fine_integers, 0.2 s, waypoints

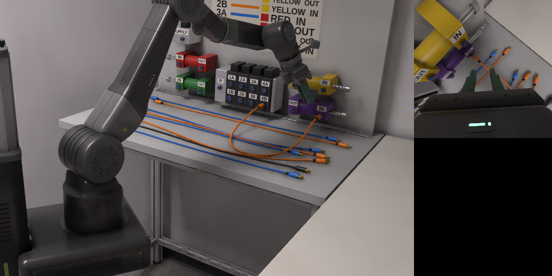R 763 138 136, 49 -8 -87, -17 -99 0, 31. Base. Camera -150 -1106 565, 39 85 -36, 91 -41 4
76269,13829,13559,29851,-2486,7921,3145,0,0,0

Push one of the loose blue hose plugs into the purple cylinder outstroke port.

79212,10834,11771,29158,-4905,7734,3145,-2,-2,-1
